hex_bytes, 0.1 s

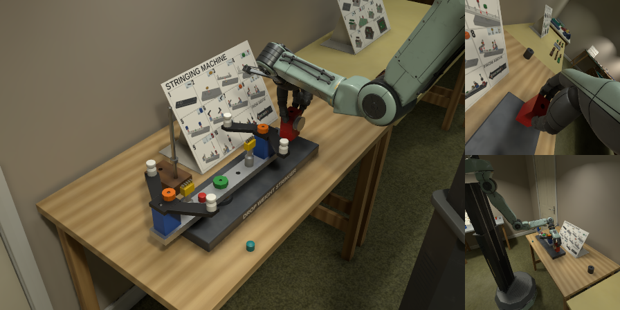R 190 745 1235, 8 100 -2, 63 -3 78, 46, tips 20 23 148, 31 88 150, 8 88 149, -14 52 67. Base. Camera 895, 0 59 81, 100 -1 0

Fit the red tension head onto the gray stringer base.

8077FD817800800800BB1800800800800800800800800800800800800800800800
